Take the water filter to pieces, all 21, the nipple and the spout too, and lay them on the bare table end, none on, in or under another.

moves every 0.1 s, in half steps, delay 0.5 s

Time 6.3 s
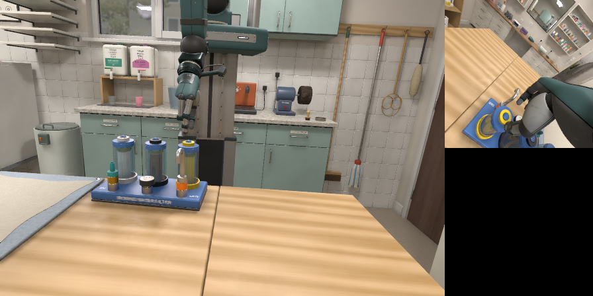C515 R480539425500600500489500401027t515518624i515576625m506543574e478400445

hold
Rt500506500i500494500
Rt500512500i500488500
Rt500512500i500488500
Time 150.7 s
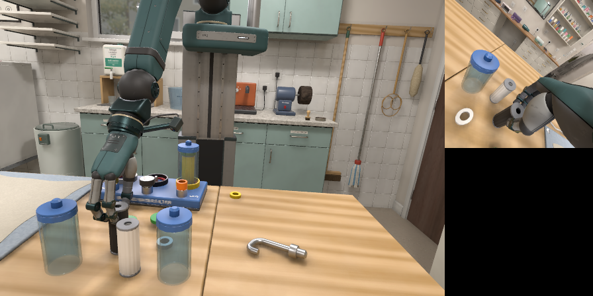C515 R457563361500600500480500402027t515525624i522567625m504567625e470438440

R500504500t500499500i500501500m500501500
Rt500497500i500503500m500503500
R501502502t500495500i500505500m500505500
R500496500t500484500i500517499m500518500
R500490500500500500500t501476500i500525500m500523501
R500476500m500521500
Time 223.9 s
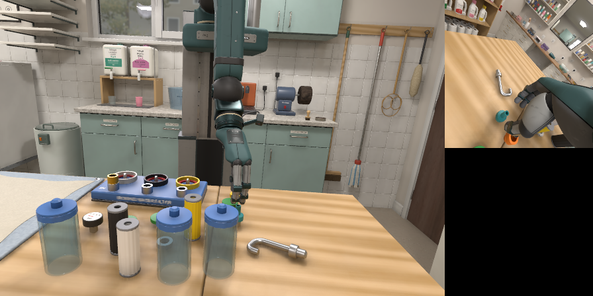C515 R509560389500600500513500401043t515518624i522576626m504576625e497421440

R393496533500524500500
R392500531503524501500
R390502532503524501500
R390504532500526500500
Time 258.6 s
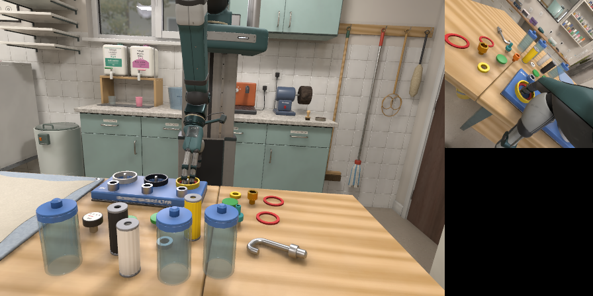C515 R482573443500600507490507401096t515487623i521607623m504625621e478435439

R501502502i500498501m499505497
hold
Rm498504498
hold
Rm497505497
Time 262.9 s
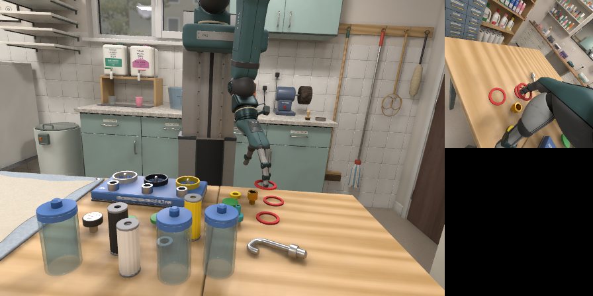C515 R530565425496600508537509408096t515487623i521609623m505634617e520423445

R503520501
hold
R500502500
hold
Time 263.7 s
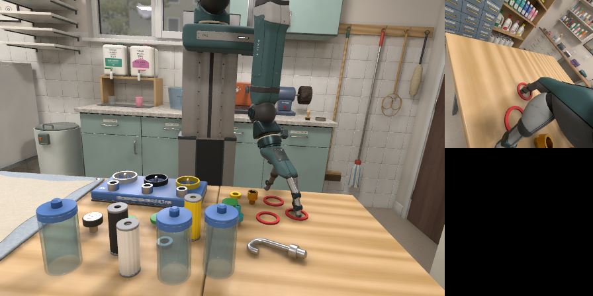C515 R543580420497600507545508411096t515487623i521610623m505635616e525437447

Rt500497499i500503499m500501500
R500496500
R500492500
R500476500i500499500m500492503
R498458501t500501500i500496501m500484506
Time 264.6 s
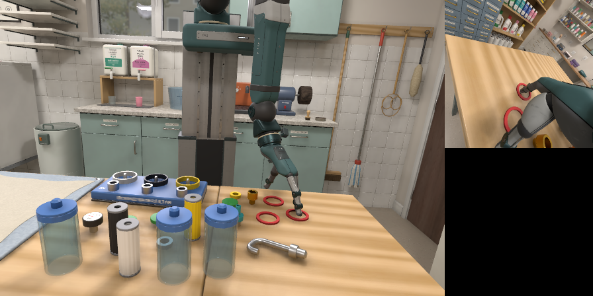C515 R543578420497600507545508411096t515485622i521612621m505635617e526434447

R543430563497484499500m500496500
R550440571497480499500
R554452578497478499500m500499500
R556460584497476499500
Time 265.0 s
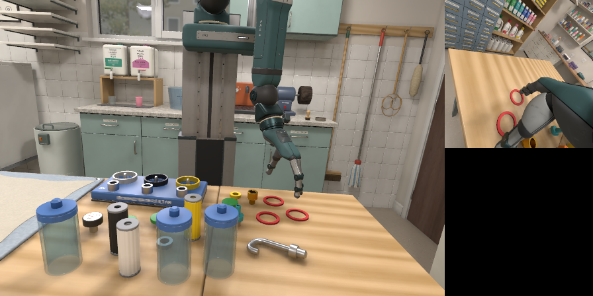C515 R545563423496600506547507412096t515487623i521608623m504613625e527419450

R558464587497474497500
R560470589499474496500
R560476587499474498500
R556478582499474498500
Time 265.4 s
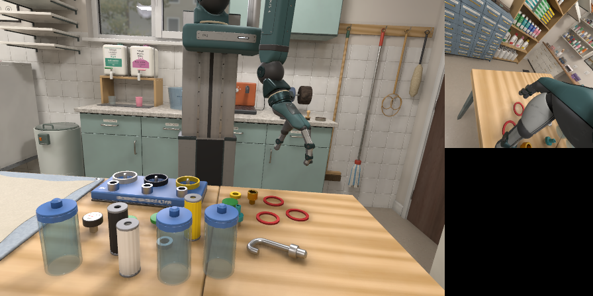C515 R554548436497600503559504419096t515488623i521604625m504607625e536405459

R544484567499480498500
R533490548499486498500
R518496525
R508500510502498499500
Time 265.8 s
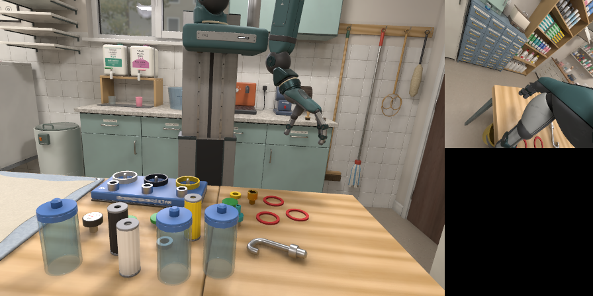C515 R566541455499600501574501432096t515488623i521604625m504607625e546399471

hold
hold
hold
hold
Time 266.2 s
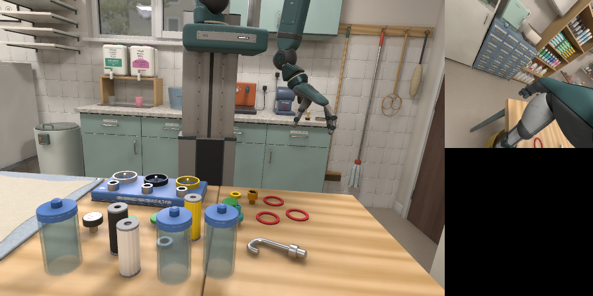C515 R575538467500600499582500443096t515488623i521604625m504607625e551397479

hold
hold
hold
hold
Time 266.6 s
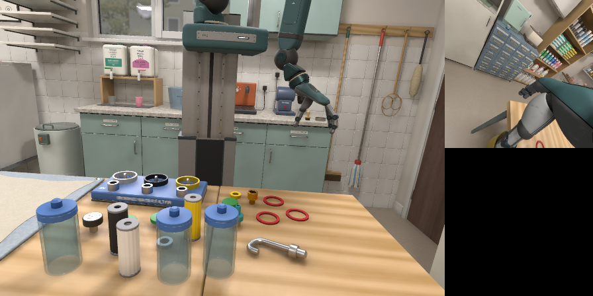C515 R575538467500600500582500443096t515488623i521604625m504607625e551397480

hold
hold
hold
hold
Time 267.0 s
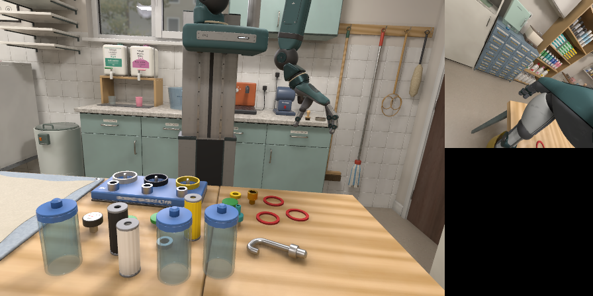C515 R575538467500600500582500443096t515488623i521604625m504607625e551397480

hold
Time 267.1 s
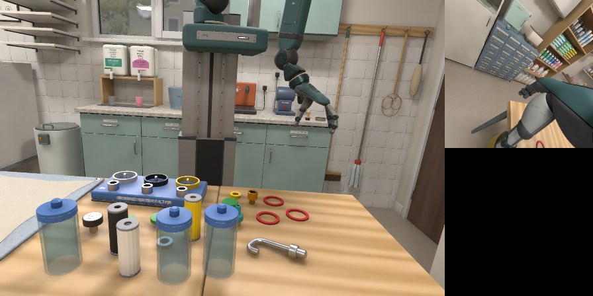C515 R575538467500600500582500443096t515488623i521604625m504607625e551397480

hold
hold
hold
hold
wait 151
done
